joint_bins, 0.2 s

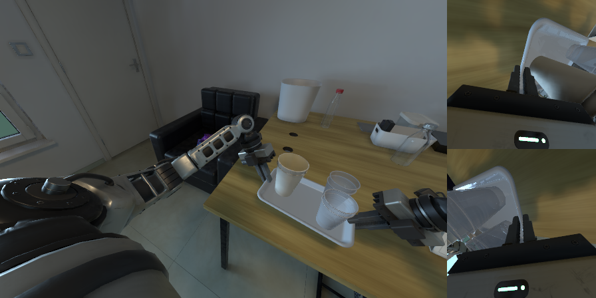R joints 58 35 -56 87 88 -79 -138, 495 -92 84, 0 54 -84, 0 -84 -54, 8. L joints 43 31 -26 87 75 -99 -148, 495 163 86, 0 -54 -84, 1 -84 54, 8. Torso joints 331. Base. Head 38 35. Camera 109 54 471, 65 50 -57, 62 -79 0

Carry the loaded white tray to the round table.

132 129 130 131 130 124 131 14 132 129 129 131 131 124 133 16 128 128 128 128 128 128
